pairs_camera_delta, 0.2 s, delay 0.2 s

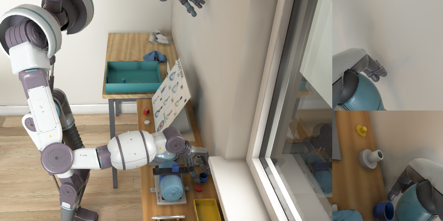R 160 282 1606, 30 93 20, 70 -36 61, 32, tips 21 22 153, 22 94 154, 9 54 93. L 136 -452 1624, 77 62 14, -29 55 -79, 119, tips 21 13 152, 30 -130 154, 6 -130 154. Camera 1131, 4 -84 -54

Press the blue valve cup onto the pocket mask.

R: position x=+0 y=+0 z=+0 grip=-15 thumb thumb_x=+0 thumb_y=+9 thumb_z=+0 index index_x=+1 index_y=-10 index_z=+0 middle middle_x=+0 middle_y=+0 middle_z=+0 | L: position x=+0 y=+0 z=+0
